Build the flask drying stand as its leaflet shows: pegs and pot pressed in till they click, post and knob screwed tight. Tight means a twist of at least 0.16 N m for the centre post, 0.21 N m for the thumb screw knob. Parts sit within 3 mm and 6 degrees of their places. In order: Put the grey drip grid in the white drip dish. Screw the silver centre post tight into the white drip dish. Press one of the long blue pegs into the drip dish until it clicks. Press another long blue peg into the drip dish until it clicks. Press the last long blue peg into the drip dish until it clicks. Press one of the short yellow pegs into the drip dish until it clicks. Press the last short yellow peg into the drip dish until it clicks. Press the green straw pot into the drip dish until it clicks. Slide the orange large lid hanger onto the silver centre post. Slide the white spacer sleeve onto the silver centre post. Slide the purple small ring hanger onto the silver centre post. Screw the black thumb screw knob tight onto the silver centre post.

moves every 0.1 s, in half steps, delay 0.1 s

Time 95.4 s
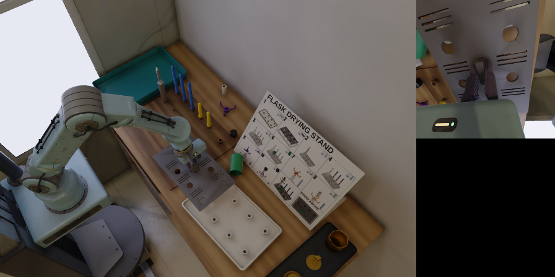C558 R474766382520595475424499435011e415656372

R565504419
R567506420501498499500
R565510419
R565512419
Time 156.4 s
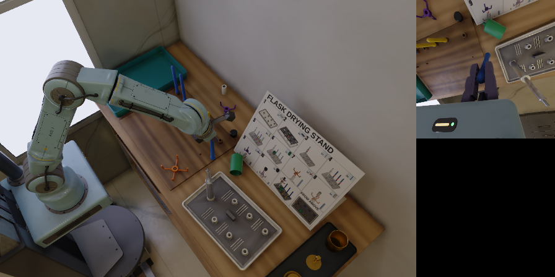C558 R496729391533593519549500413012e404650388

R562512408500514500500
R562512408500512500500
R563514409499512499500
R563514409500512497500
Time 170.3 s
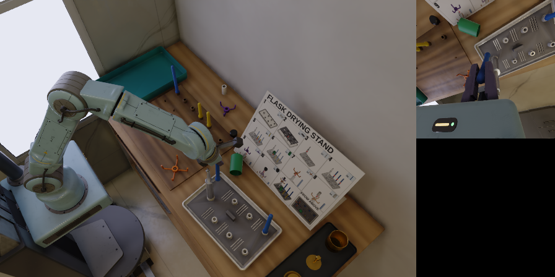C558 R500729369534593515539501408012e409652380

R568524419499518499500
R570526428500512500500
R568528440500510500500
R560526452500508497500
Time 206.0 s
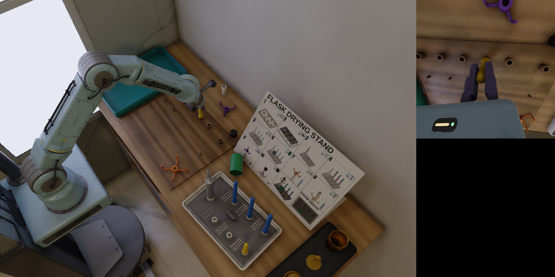C558 R481766457523593528578500438012e411668417

hold
hold
R500490500
R500476500
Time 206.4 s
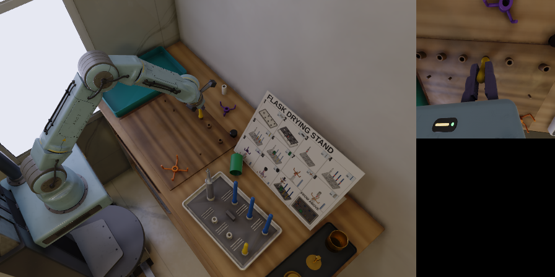C558 R481766457523593528578500438011e411668417

R500460500
R500452500
R500460500
R500472500
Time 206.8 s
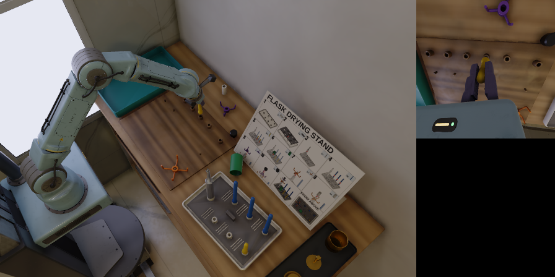C558 R481756457523593529578500438011e407664416

R500488500
hold
hold
R498498487
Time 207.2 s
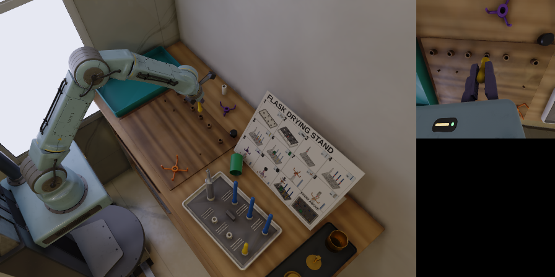C558 R481755457523593528578500438011e406663416

R496494472500502500500
R490486445500506500500
R486482423500510500500
R484480407500512500500
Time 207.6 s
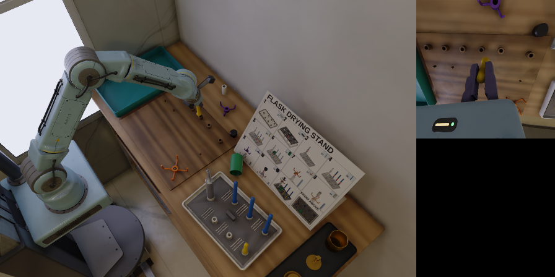C558 R479753448524593528577500436011e405660412

R483478399500512500500
R482478400501512501500
R482478398499512501500
R483478399499512501500
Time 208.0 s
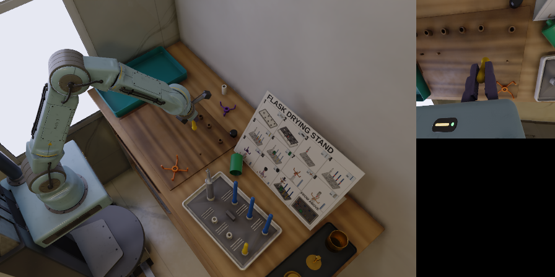C558 R475748424526593525570500428011e399650398

R482478398499512501500
R483478396500512500500
R483480399500514500500
R488482397499516501500
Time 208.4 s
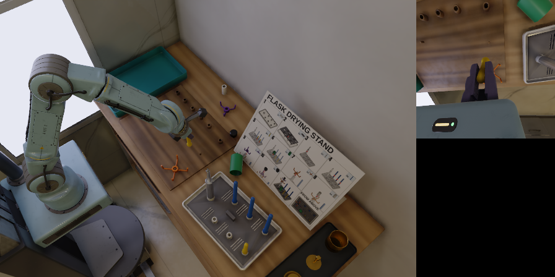C558 R471743401529593523562500422011e393644387

R493484397499516501500
R500488395500516500500
R504490394500516500500
R511494395499516501500
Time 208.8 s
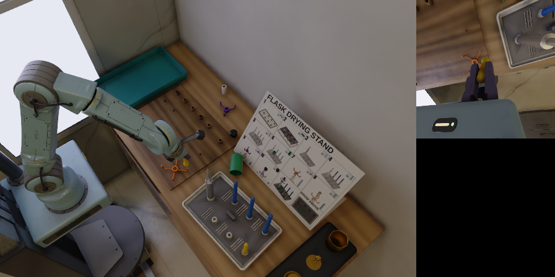C558 R470740378531593519552500415011e392642379

R516498396499518501500
R520502394500520500500
R524504395499520499500e528514466
R533510401499520499500
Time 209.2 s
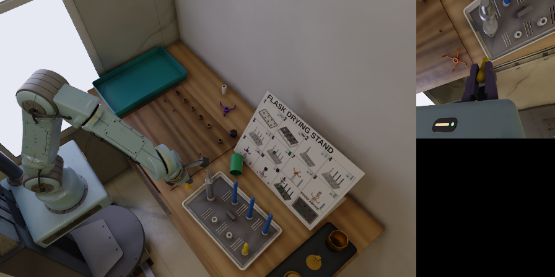C558 R473740358532593515541500409011e395643374

R545516406500520500500
R558528418500516500500
R566538430500514500500
R575544441499510499500
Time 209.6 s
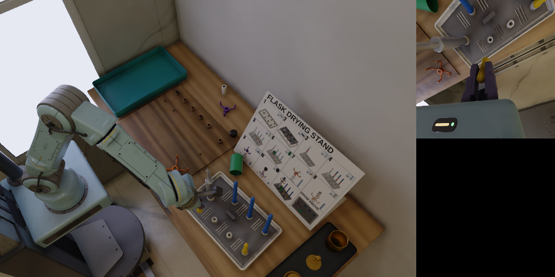C558 R486746337534594510528500404011e410653366

R580546451499508499500
R572544462500508500500
R561538469500506500500
R543526477499504499500
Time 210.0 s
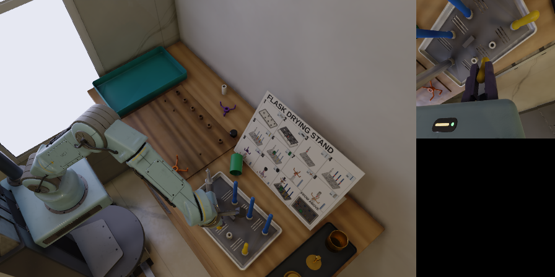C558 R501755328534594508522500402011e425666362

R525516487
R511506497
hold
hold
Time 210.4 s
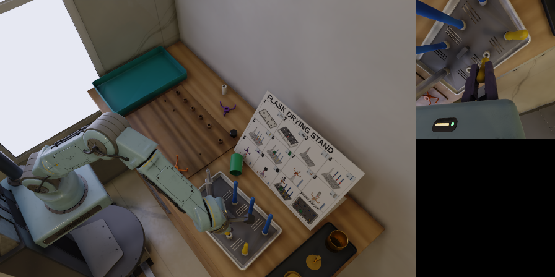C558 R505757326534594507521499402011e428669361

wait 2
R504506501
R508512500
R508516500
R506516500
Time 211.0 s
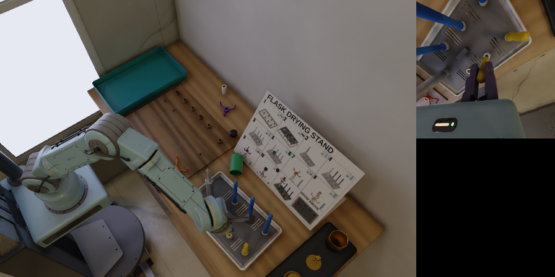C558 R505758326534594507521499402011e429670361

R503516500
R501514499
R499514499
R500516500
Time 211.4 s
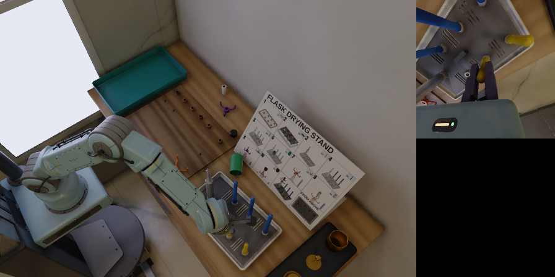C558 R506762326534594507521499402011e430672361

R500520500
R500522500
R500524500
R500524500
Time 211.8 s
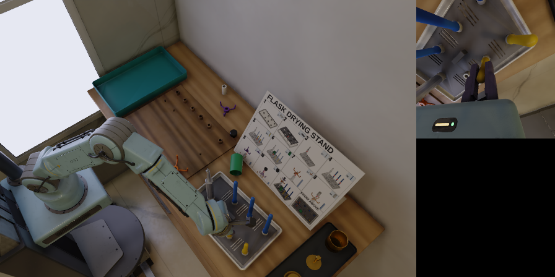C558 R506764326535593507521500402011e431673360

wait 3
R500514500
R500508500
R500504500
R500498500
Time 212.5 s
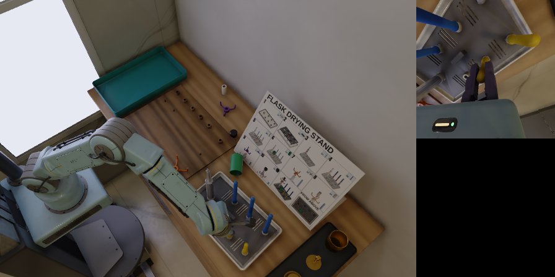C558 R506765326535593507521500402011e431673360

hold
hold
R500498500500500500515
R500498500500500500513
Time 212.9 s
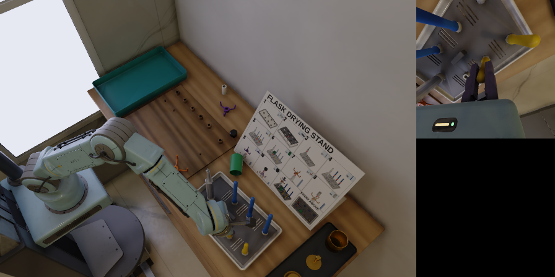C558 R506765326535594507521499402011e431673360

hold
hold
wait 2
R500496497
R497488494e492492490
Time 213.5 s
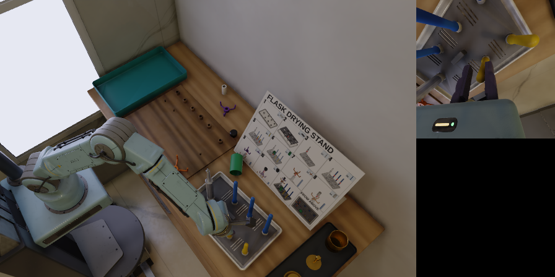C558 R506764326535594507521499402025e431673360

R490468491
R487450494500498500538
R496444504499484501500
R514452515499466504500
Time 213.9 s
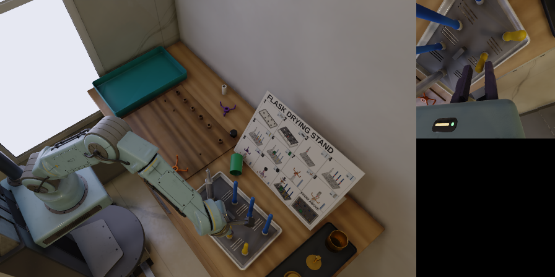C558 R504758325535594507522499402025e428669359

R531468528499446504500
R545484540497432506500
R539494546496426504500
R528496544494426503500
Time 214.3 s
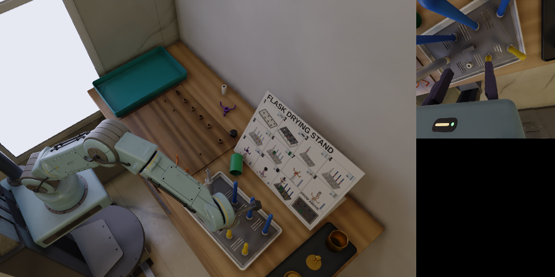C558 R510750331527595517557499418063e429672356

R516496539493426502500
R510500536492426500500
R503500535493426499500
R501500538493426499500
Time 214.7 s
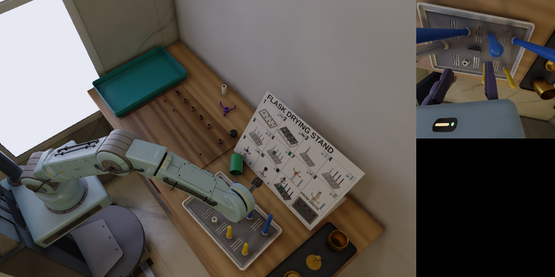C558 R515750339513597523592497461063e434679354

R502500540491426498500
R502502542491428498500
R501500541492426500500
R501500541492424500500
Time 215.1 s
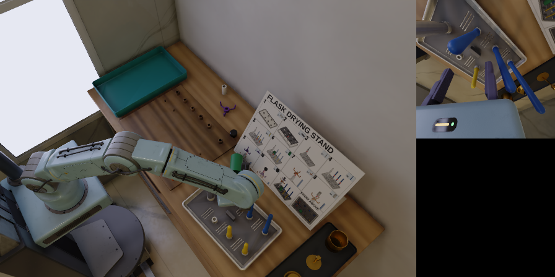C558 R515750349499598520597496523063e438684357

R501502541493426499500
R501502541493426499500
R504500541493426496500
R504500541497426492500
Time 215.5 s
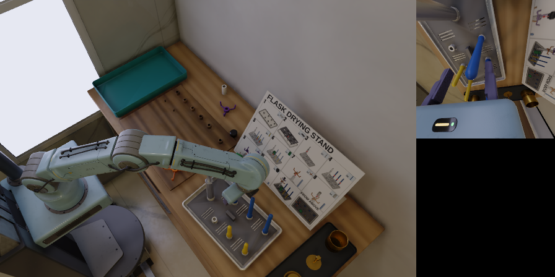C558 R515750357491599512574498567063e440687361

R504500541500426492500
R504500541501426493500
R505500542501426490500
R504500541501428490500
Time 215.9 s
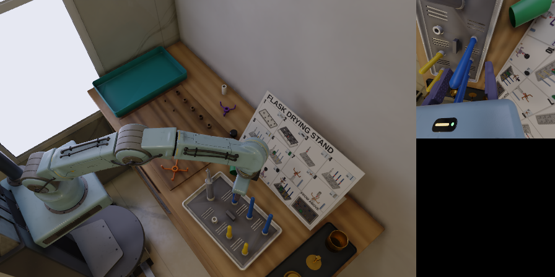C558 R516750367492600505520497598063e440686366

R502502540501428490500
R503506538501426490500
R500504535501426490500
R498508536501426490500
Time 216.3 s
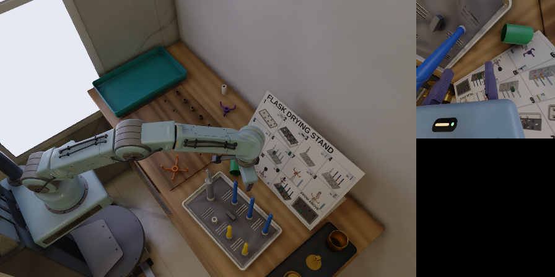C558 R517750375497600502464497593063e439684368

R495510533502428491500e494490492
R492514533502426491500e495490488
R483530546504426493500
R471548560505428494500
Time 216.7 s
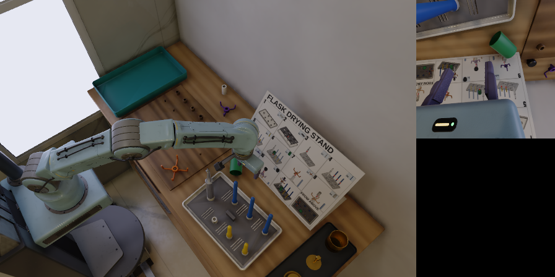C558 R516753383502600503419500559063e437682367

R465556554506436497500
R464552540507446498500
R473540524504462498500
R484524512503478500500
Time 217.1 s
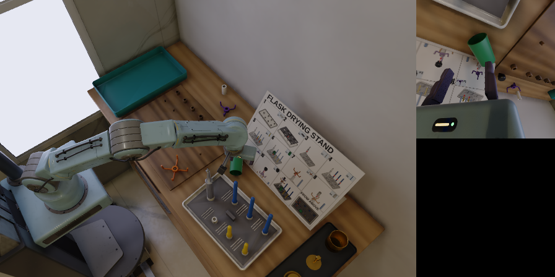C558 R508765394501600508402500518063e437682365

R492510506503490500500
R496504502
hold
hold
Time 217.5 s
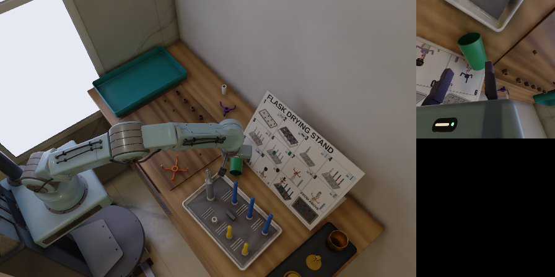C558 R507767395501600509401500511063e437682364

hold
R500508500
R500518500
R500532500499502499500
R500540500
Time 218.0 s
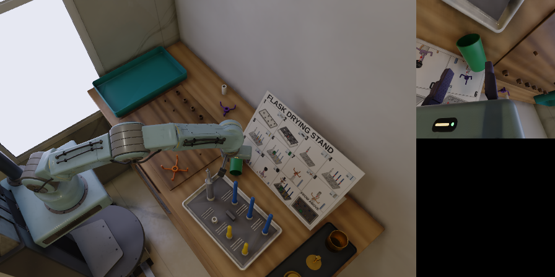C558 R507769395501600509401500511063e438683364

R500544500
R500546500
R501538501
R503528500
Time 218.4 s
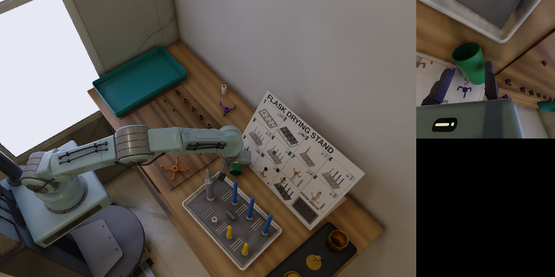C558 R507778395501600509401500512063e440687365

R504518498500500500500
R503512500
hold
hold
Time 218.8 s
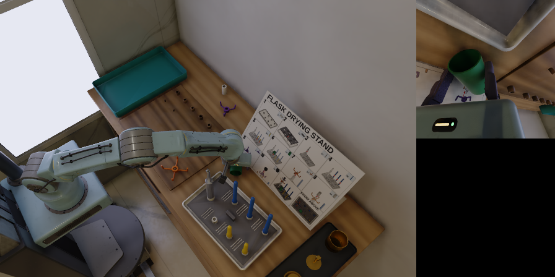C558 R507783395501600509401500512063e442690365

R501500499500500500460
R501500499500500500460
R500500500500500500460
R500498500500500500460
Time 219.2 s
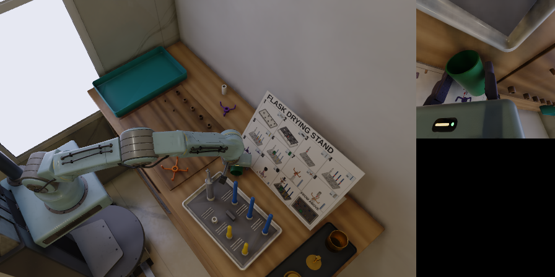C558 R508783395501600509401500512055e442690365

R500500500500500500490
R500500500500500500490
R500500500500500500490
hold
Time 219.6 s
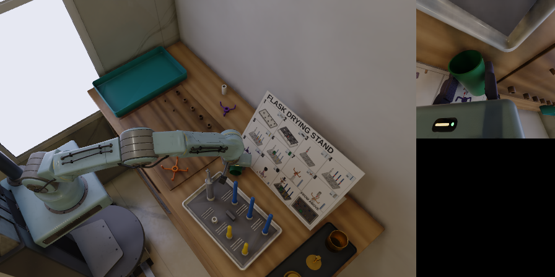C558 R508783395501600509401500512047e442690365

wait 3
R500490500
R500480500
R500466500
R500456500
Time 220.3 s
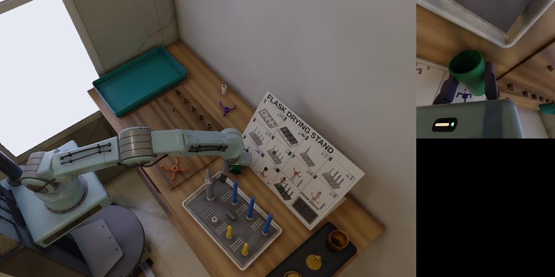C558 R508779395501600509401500512046e441688365

R500450500
R500452500
R500464500
R500476500
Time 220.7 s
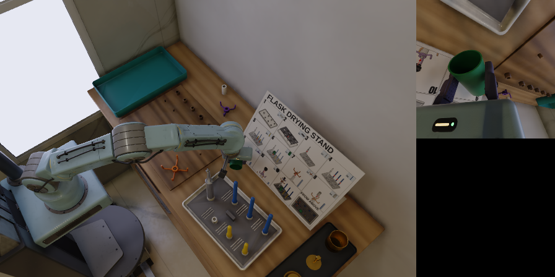C558 R507769395501600509401500512047e438683365

hold
hold
hold
R493496499497506503500
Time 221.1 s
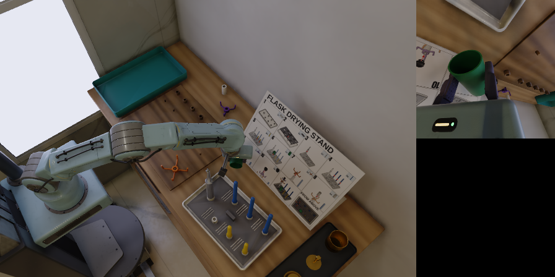C558 R508768395501600509401500512046e438682365

R486490498495514506500
R473482497492528509500
R460476494491540513500
R452472494488546516500e479470514
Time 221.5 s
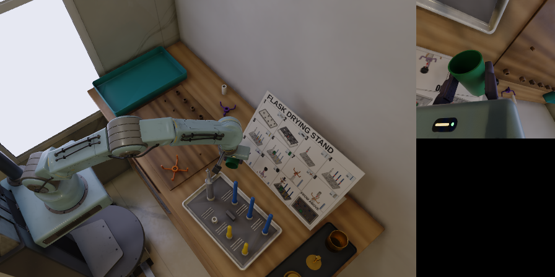C558 R503765394497600505404496527047e436680367

R447470493485550519500
R444468493484552521500
R446466494485552519500
R446468494485552519500
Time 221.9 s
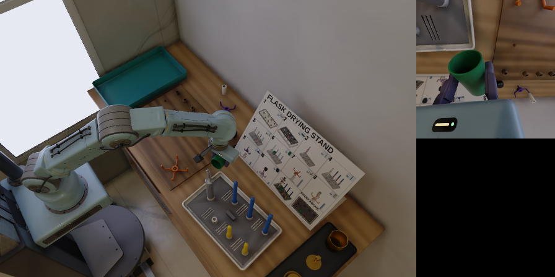C558 R492758393484599498422489562047e431673371

R446468494487552521500
R446468494487552521500
R446468494485550519500
R452470494484550521500
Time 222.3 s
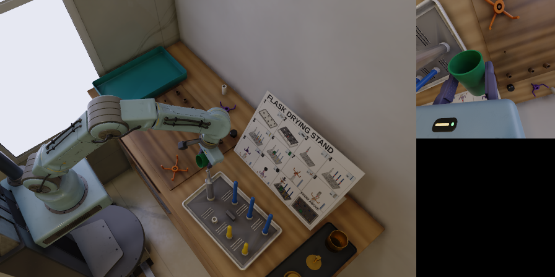C558 R478751391468595498458488590047e425665374

R456474492486552522500
R463478493487554521500
R467480492485552519500
R467482489490552520500
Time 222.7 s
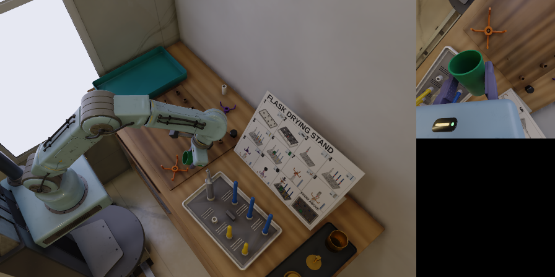C558 R470746390455589504498495600047e422663375

R468482485495552520500
R469482480504552520500
R471482479510554519500
R476484476511554518500
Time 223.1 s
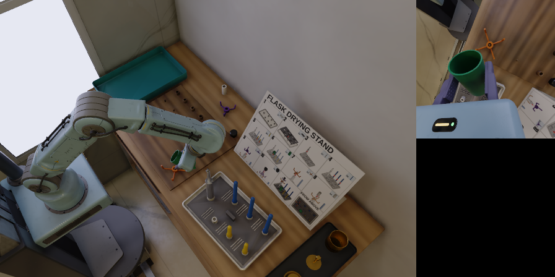C558 R463742386448582524538496593047e419660370

R483488474511552518500
R487492475511552521500
R490492472512552519500
R494494471514552515500
